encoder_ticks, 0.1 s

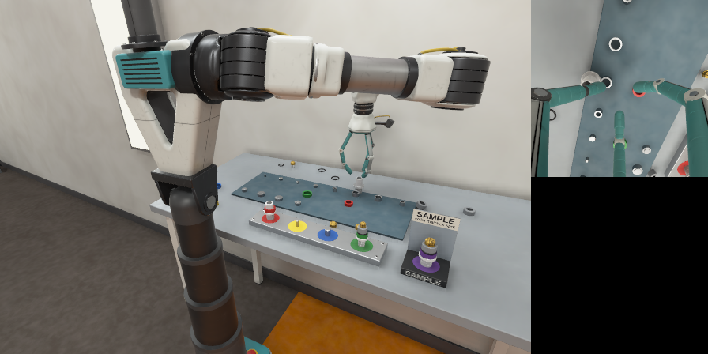R joints 73 62 -83 95 -98 83 52, 497 -306 119, -1 0 -100, -94 33 1, 44, tips 0 -28 200, 25 14 199, -25 14 200. Torso joints 503. Base. Camera -466 -507 561, 78 47 -42, 48 -87 -8
2882,2758,1105,3133,930,2996,2641,44,0,-28,200,25,14,199,-25,14,200,503,0,0,2048

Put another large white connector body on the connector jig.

2877,2690,1107,3033,918,2985,2627,44,0,-28,199,25,14,199,-24,14,199,503,0,0,2048
